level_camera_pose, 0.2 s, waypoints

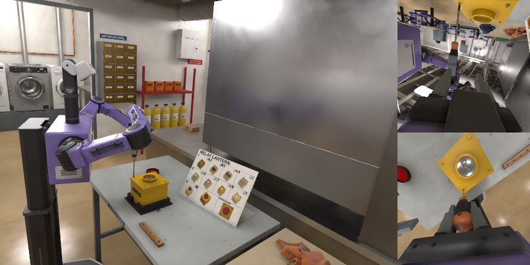R -312 513 1319, -3 100 -1, 20 0 -98, 33. L -308 500 1443, 32 7 -95, 95 0 32, 56. Base. Camera 809, 2 28 96, 100 -8 0
R422628580497600499520500402033 L423625611532507405595500532056 B500500500

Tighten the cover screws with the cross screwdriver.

R422629580497600500485499401023 L423625611532507406595500532056
